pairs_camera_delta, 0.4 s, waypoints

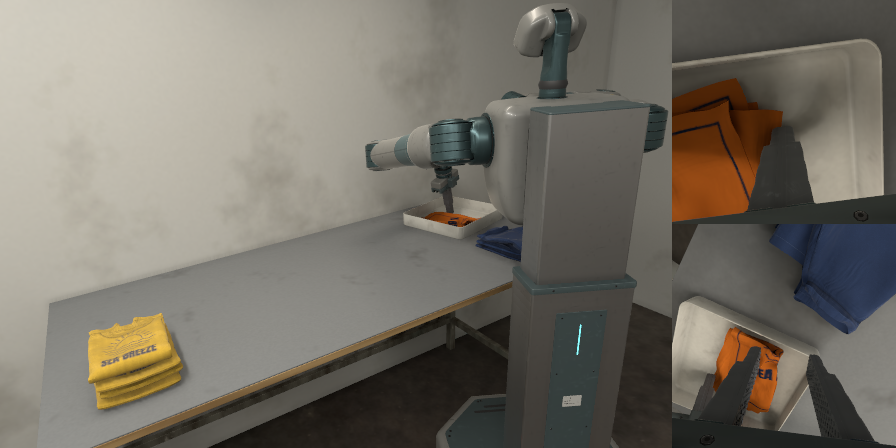R 553 -158 1608, -6 86 51, -52 41 -75, 50. L 475 -56 1934, 26 84 48, 69 -51 51, 0. Base. Camera 665, -8 -94 -34

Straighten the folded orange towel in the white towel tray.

R: position x=+0 y=+0 z=+0 | L: position x=-1 y=-7 z=-3 rotation rx=-0.3 ry=+0.3 rz=+0.7 grip=+14 | base forward=+0 left=+0 turn_left=+0.0
